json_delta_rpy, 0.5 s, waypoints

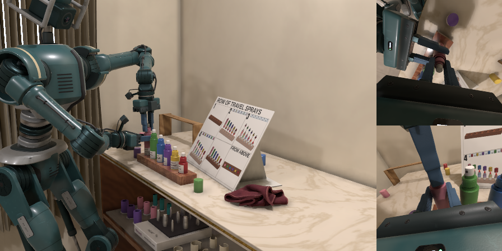R 309 245 106, 55 83 -8, 83 -55 1, 31. L 307 242 145, 4 -1 -100, 40 91 1, 22. Base. Camera 956 -1338 497, -28 94 -20, 96 29 0

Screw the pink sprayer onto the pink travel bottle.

{"right": {"position": {"x": 0.7, "y": -1.1, "z": -0.1}, "rotation": {"roll": 0.2, "pitch": 0.3, "yaw": -0.2}, "grip": 0.01}, "left": {"position": {"x": 1.5, "y": 2.6, "z": -1.3}, "rotation": {"roll": 1.4, "pitch": -0.6, "yaw": -66.4}, "grip": 0.00}, "base": {"forward": 0.1, "left": -0.1, "turn_left": 0.0}}
